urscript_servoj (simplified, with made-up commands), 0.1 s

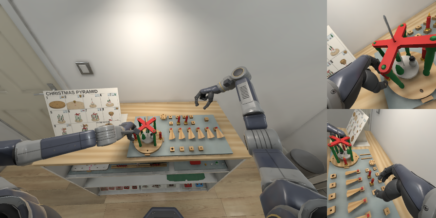R joints 27 73 -31 43 73 -99 -37, 614 -220 193, -26 22 -94, 65 76 0, 31, tips 15 24 125, 24 70 126, 6 70 126, -10 40 66, -21 39 60. L joints 59 86 -110 117 35 -54 84, 480 175 78, 8 -14 -99, -100 -4 -7, 30, tips 15 -25 124, 24 -70 126, 6 -68 125, -10 -40 64, -21 -40 56. Torso joints 624. Base. Camera 118 1 612, 74 1 -67, 1 -100 0
right: servoj([0.4712, 1.2819, -0.5379, 0.7542, 1.2668, -1.7199, -0.6438])
right: rq_move(172)
right: set_thumb([0.015, 0.024, 0.125])
right: set_index([0.024, 0.070, 0.126])
right: set_middle([0.006, 0.070, 0.126])
right: set_ring([-0.010, 0.040, 0.066])
right: set_little([-0.021, 0.039, 0.060])
left: servoj([1.0269, 1.4929, -1.9135, 2.0345, 0.6185, -0.9424, 1.4701])
left: rq_move(176)
left: set_thumb([0.015, -0.025, 0.124])
left: set_index([0.024, -0.070, 0.126])
left: set_middle([0.006, -0.068, 0.125])
left: set_ring([-0.010, -0.040, 0.064])
left: set_little([-0.021, -0.040, 0.056])
set_torso([0.624])
set_base([0.000, 0.000, 0.0000])

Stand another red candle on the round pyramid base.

right: rq_move(173)
left: set_index([0.025, -0.070, 0.126])
left: set_middle([0.006, -0.069, 0.125])
left: set_ring([-0.010, -0.040, 0.066])
left: set_little([-0.022, -0.039, 0.059])
set_base([0.000, 0.000, 0.0002])
